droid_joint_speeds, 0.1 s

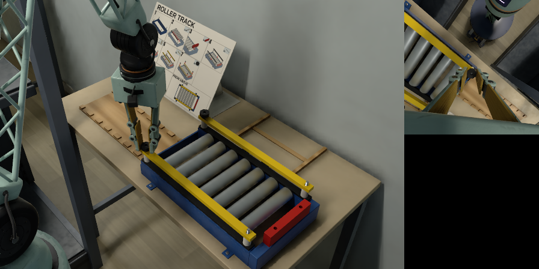R joints -14 18 138 0 24 162, 492 115 137, 0 0 -100, -53 84 0, 29. Torso joints 55. Camera -42 -694 990, 52 55 -65, 73 -68 0

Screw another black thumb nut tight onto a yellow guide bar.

[0.00, 0.00, 0.00, -0.02, 0.01, 0.11, 0.75, 0.000]
